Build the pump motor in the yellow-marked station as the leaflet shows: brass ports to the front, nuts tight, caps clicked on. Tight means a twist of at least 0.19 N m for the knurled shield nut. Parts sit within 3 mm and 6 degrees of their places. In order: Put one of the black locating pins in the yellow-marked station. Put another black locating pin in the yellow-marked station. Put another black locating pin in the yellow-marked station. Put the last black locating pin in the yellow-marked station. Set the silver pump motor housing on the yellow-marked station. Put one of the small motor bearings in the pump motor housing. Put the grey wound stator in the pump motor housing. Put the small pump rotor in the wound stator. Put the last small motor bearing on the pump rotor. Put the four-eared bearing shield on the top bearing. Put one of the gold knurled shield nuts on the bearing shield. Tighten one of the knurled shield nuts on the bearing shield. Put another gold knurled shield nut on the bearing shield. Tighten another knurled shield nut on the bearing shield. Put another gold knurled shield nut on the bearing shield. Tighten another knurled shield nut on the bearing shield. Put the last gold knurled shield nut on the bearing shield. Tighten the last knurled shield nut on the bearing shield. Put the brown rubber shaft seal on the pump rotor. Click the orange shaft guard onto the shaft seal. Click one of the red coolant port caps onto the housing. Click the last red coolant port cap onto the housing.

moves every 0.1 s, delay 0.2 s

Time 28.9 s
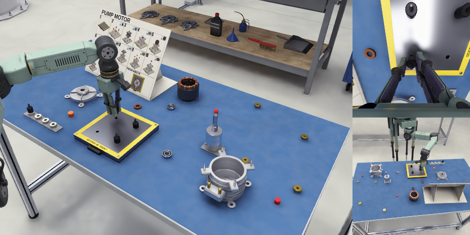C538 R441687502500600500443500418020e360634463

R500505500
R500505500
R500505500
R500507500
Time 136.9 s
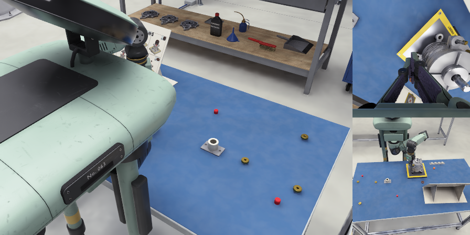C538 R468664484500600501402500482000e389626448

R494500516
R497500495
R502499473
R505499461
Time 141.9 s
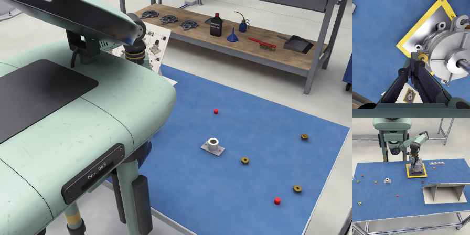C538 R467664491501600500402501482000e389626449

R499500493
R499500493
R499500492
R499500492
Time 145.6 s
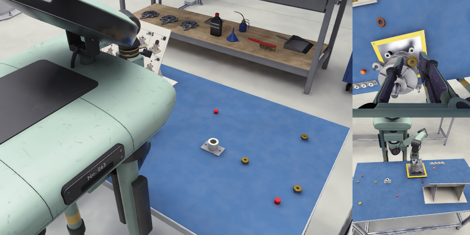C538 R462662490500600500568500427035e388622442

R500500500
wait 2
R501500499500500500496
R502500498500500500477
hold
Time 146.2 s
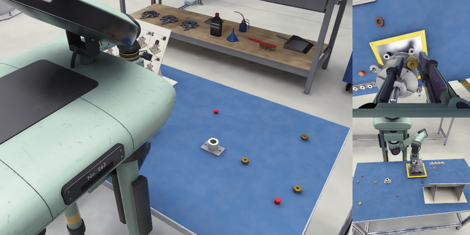C538 R462664490500600500568500427035e388623442

hold
hold
hold
hold
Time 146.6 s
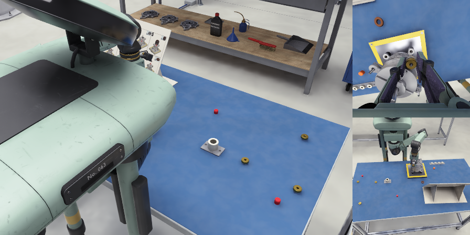C538 R462664489500600500568500427024e388623442

R500500500500501500500
R501500499500508500500
R501500499500516500500
R501500499500520500500
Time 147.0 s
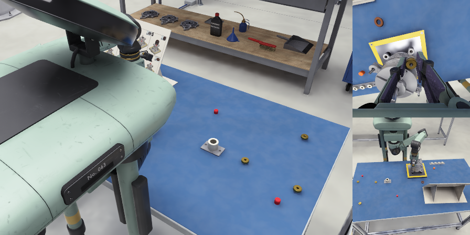C538 R462664489500600500567500426024e388623442

R500500499500520500500
R500500499500513500500
hold
hold
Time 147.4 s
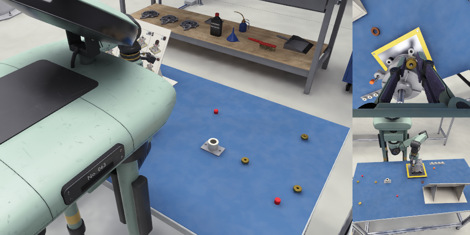C538 R462664489500600500546500411024e387627445

hold
hold
R501500499500506500500e500494496
R501500499500512500500e500490493
R501500499500515500500
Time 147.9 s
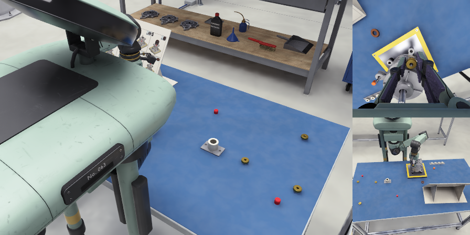C538 R462664489500600500544500410024e387628446

R500500499500514500500
R500500499500509499500
hold
hold
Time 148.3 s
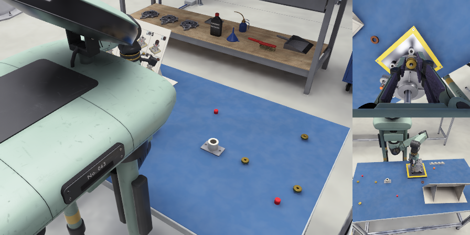C538 R462664489500600501526501404023e387627445

R500500499499501500514
R500500499499501500507
hold
hold
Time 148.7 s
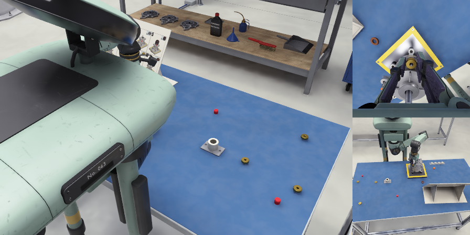C538 R462664488500600500525500403025e387628445

R500500501500499500500
R500500501500490500500
R500500501500482500500
R500500501500477500500
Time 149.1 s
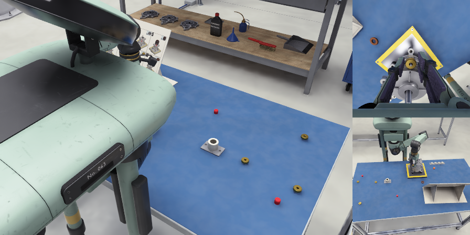C538 R462664488500600500526500403031e387628445

R500500502500477500500
R500500501500477500500e502490494
R500500501500478500500e501499500
R500500500500486500500
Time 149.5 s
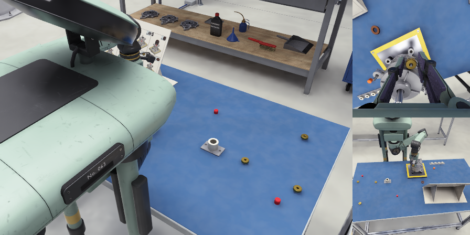C538 R462664489500600500555500417031e388623442

R500500501500494500481
hold
R500500500
hold
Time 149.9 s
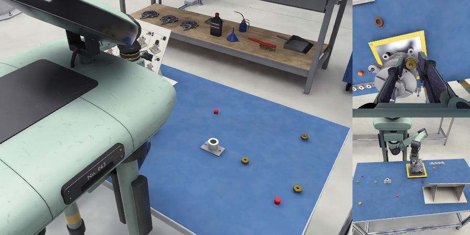C538 R462664489500600500569500427029e388622442

hold
hold
R500500499500502500500
R500500499500506500500
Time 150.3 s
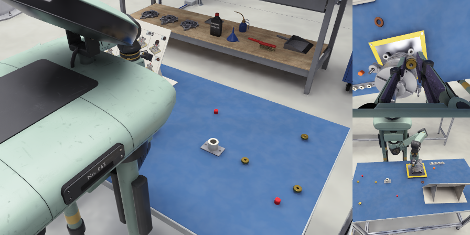C538 R462664489500600500569500427024e388622442

R500500499500511500500
R500500499500509500500
hold
hold
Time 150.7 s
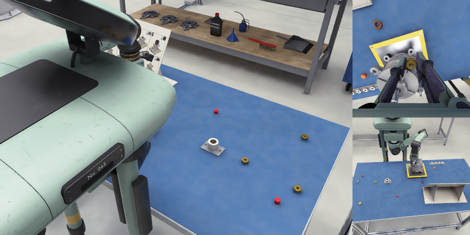C538 R462664489500600500562500422023e388623443

R499500500
R499500501500501500514
R499500501500501500507
hold
hold
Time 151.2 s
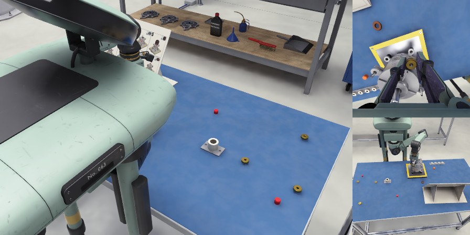C538 R462664489500600500561500421025e388624443

hold
hold
R500493500
R500485500
R501483500
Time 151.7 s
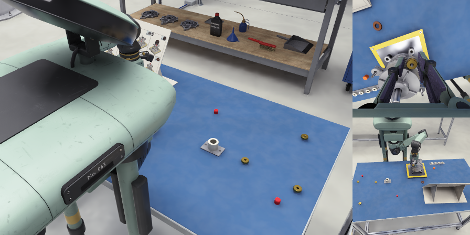C538 R462664489500600500560500420031e387624443

R504487500
R514493499
R524496499e512495521
R530499498e515496527
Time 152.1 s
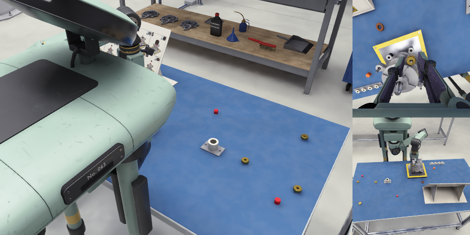C538 R463658489500600500560500420031e389622443

R532499498500499500504e517498529
R540500496e524499537
R551501496e533502547
R556503496e539501549
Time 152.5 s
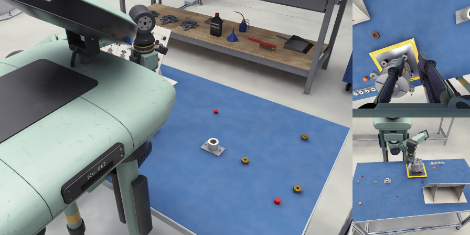C538 R476657489500600500561500421032e394619453

R557503496e544498545
R556504496500499499500e545491535
R556505496e546488528
R556505496500499499503e551498532
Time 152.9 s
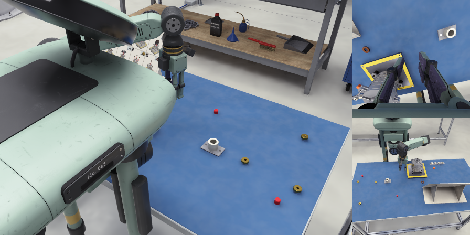C538 R499658487499600500561500421035e410619472

R557506495e554501530
R556507496e555507528
R557507496501499499496e558509525
R556507496e556506518
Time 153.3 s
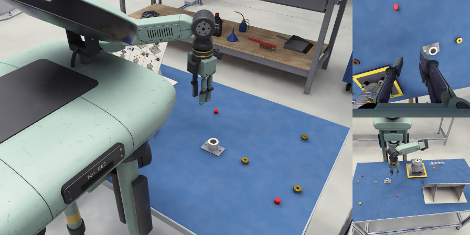C538 R522660485499600499562500422038e431617485

R556508496
R556509496
R557510497
R556510497500499499500
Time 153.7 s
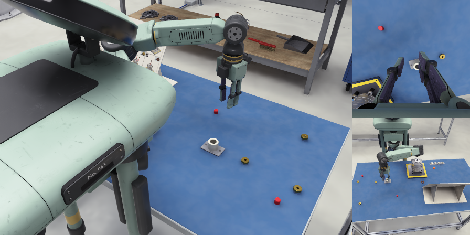C538 R545663484499600500563500422034e454618493

R555510497
R556512496501499499504
R555513497
R556514497
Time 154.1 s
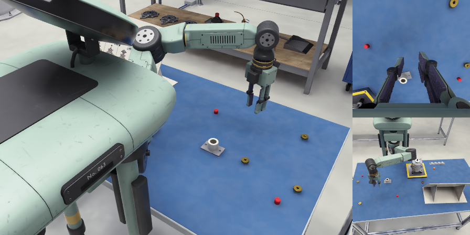C538 R568667482499600499564500423034e477619493

R556516497
R554518497500499499500
R553521498
R548525498
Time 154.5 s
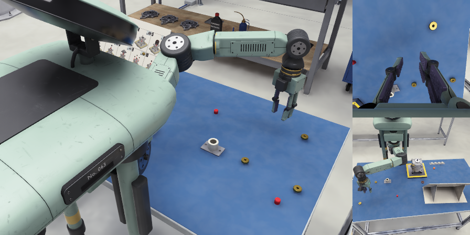C538 R591673480499600500564501423038e500623489

R542527499501500499503
R528525500
R516522501501500499497
R505513502
